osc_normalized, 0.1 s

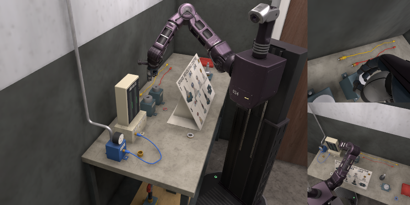R 318 -463 192, 13 11 -99, -50 -85 -16, 20, tips 17 48 98, 18 81 105, 3 81 105, -8 34 56, -18 33 50. Base. Camera 1048 589 878, -49 -68 -54, -81 58 1

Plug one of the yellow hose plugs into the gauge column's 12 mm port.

[-0.034, -0.068, -0.021, -0.009, 0.004, 0.111, 0.51, 0.000, 0.000, 0.000, 0.000, 0.000, 0.000, 0.000, 0.000, 0.000, 0.000, 0.000, 0.000, 0.000, 0.000, 0.000, 0.000, 0.000, 0.000]
